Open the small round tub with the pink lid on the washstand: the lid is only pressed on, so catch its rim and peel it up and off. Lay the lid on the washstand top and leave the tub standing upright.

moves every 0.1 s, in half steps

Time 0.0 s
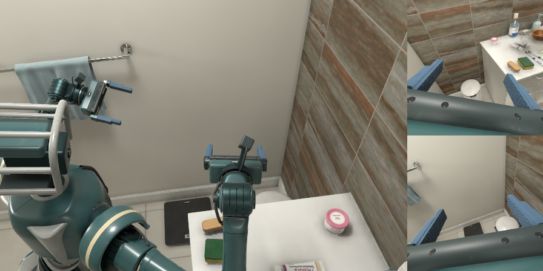C546 R509655384503537593600502496110e501704304 L424675448596527488479534408110e331714488

hold
R500496500 L500496500
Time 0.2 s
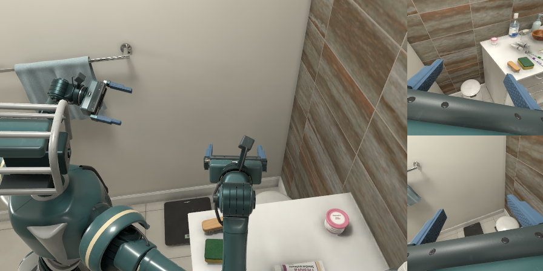C546 R509655384503537593600502496110e501704304 L424675448596527488479534408110e331714488

R500484500e500484500 L500484500e500484500
R500466500e500468500 L500468500e500468500
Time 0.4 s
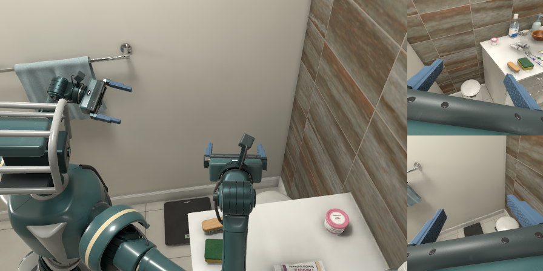C546 R509653384503537593600502496110e500703303 L424672448596527488479534408110e331713489

R500452500e497450495 L500452500e502454500
R500444500e490436483 L500444500e506446501
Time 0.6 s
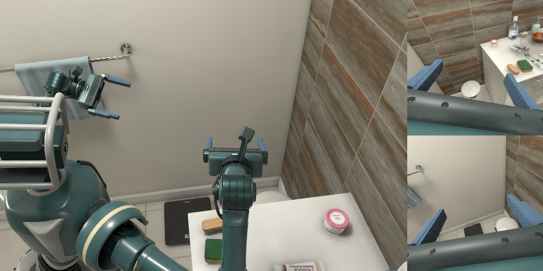C546 R509648384503537593600502496110e500698303 L424667448596527488479534408110e332708489

R500446500e493440488 L500446500e504448501
R500452500e500452500 L500452500e500452500
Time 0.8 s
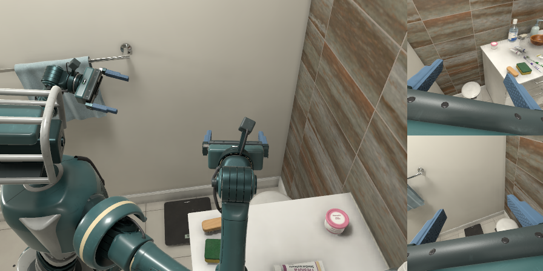C546 R508642384503537593600502496110e499691301 L424661448596527488479534408110e332702489

R500454500e501456502 L500454500e498454500
R500454500e501456502 L500454500e498454500
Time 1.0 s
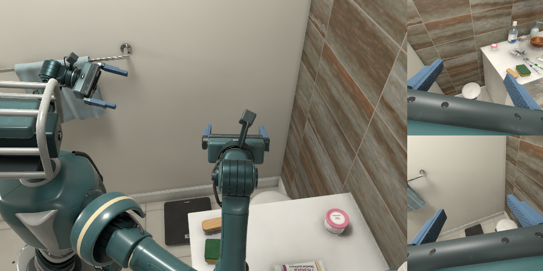C546 R509637384503537593600502496110e499686301 L424656448596527488479534408110e332697489

R500454500e503456505 L500454500e498454500
R500462500e509470515 L500462500e494460499
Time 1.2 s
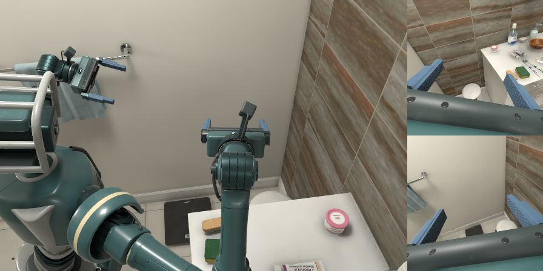C546 R508632384503537593600502496110e499681302 L424652448596527488479534408110e332693489

R502476500e510484517 L500476500e492472498
hold
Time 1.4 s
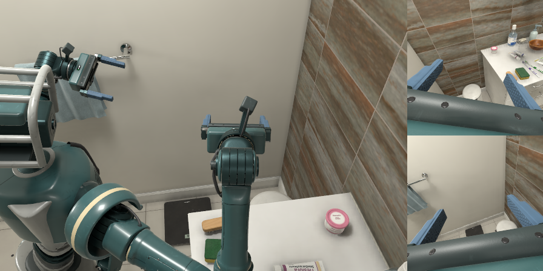C546 R509630384503537593600502496110e500679304 L424650448596527488479534408110e331689489

hold
hold
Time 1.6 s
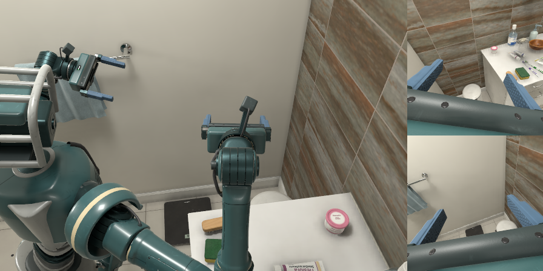C546 R509631384503537593600502496110e501680304 L424650448596527488479534408110e331689488

R498498500
hold
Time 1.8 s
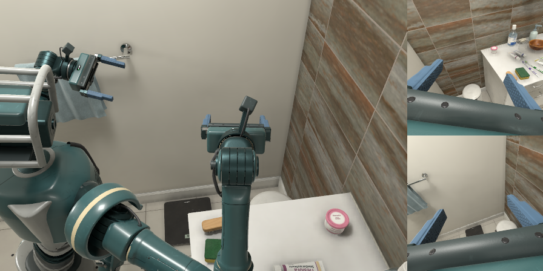C546 R508630384503537593600502496110e500679304 L424650448596527488479534408110e331689488

R502502500
R510512502500504500500
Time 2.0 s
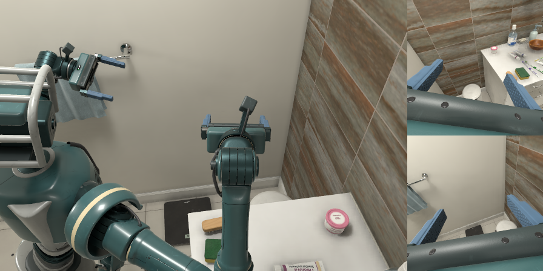C546 R509631384503537593600502496110e501680304 L424650448596527488479534408110e331689488

R520526503498510501474
R532544504495516503500
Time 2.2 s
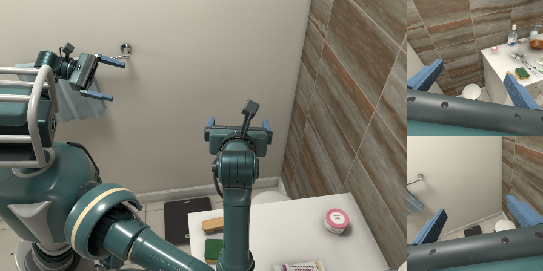C546 R511634384507537592600503492103e502683306 L424650448596527488479534408110e331689489

R544560505493522504500
R556576506491526504500
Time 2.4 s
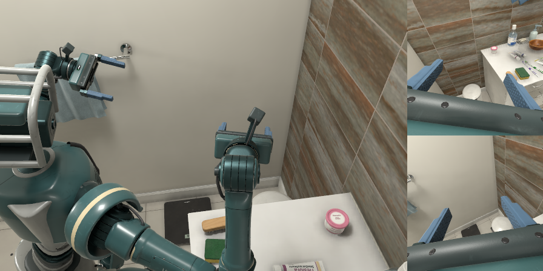C546 R516641385514540591598504483085e503688310 L424650448596527488479534408110e331689489

R565586504489530503500
R567592502488532505500
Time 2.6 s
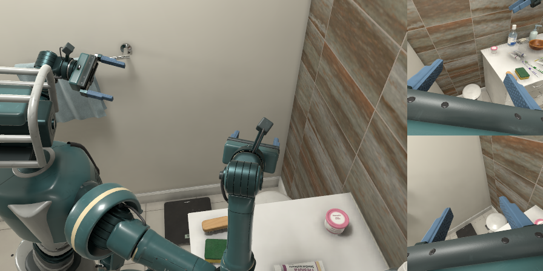C546 R524650385523544587596505472084e503695313 L424650448596527488479534408110e331689489

R568594498488534505500
R569594496488534505500
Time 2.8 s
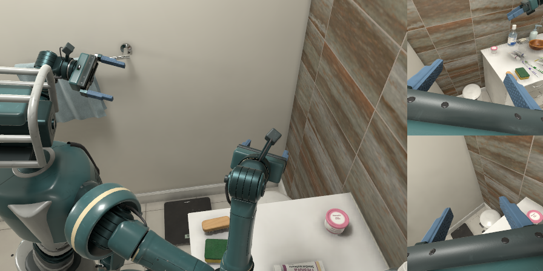C546 R531660385532547582592506461084e501702314 L424650448596527488479534408110e331689489

R570594492488534505500
R570594491489532503500
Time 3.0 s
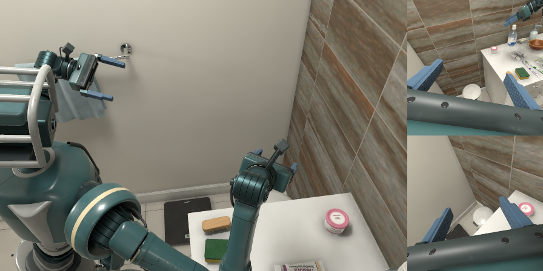C546 R538670384541551576586506450084e499708315 L424650448596527488479534408110e331689489

R569596488489532503500
R567596486488534505500
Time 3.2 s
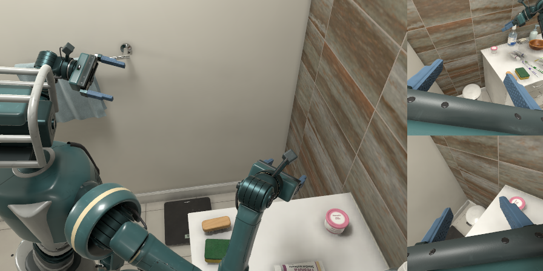C546 R545680383548555569580505440084e496713314 L424650448596527488479534408110e331689489

R568594484488534505500
R568594484489534503500
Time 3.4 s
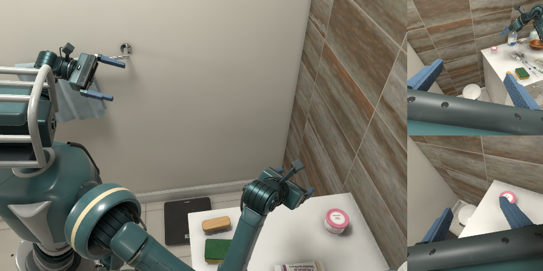C546 R553690381555558560572504430084e493717314 L424650448596527488479534408110e331689489

R566594481489534503500e479528501
R567594479488534505500e484524504
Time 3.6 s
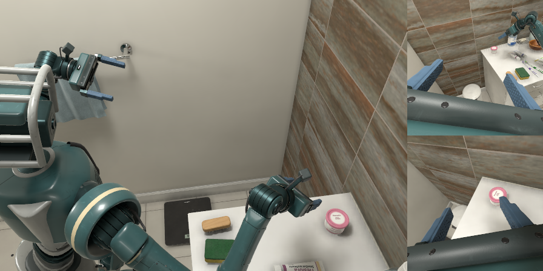C546 R560700379561561550563502422084e491720314 L424650448596527488479534408110e331689488

R565592479490530506500
R562590482493520502500
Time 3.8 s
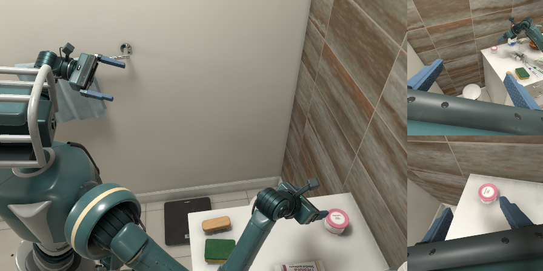C546 R567709377564564542554501416084e490722314 L424650448596527488479534408110e331689488

R559584488498510500500
R553578493498504500500
